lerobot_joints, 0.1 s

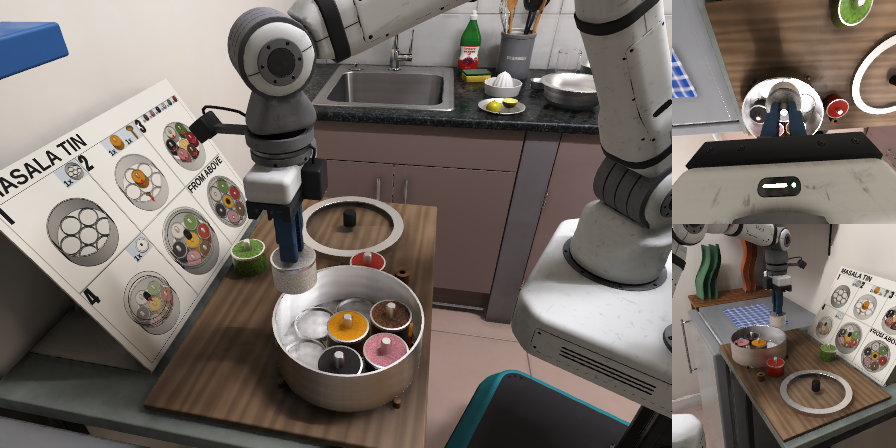R joints -57 28 80 0 72 32, 378 488 170, 0 0 -100, 41 -91 0, 12. Torso joints 443. Camera 72 793 490, 51 -65 -56, -80 -60 -3
{"j1.pos": -56.9, "j2.pos": 27.6, "j3.pos": 80.3, "j4.pos": 0.0, "j5.pos": 72.2, "j6.pos": 32.5, "grip.pos": 11, "t1.pos": 443.2}

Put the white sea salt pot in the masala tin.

{"j1.pos": -60.3, "j2.pos": 29.1, "j3.pos": 79.2, "j4.pos": 0.2, "j5.pos": 71.7, "j6.pos": 35.8, "grip.pos": 7, "t1.pos": 443.2}
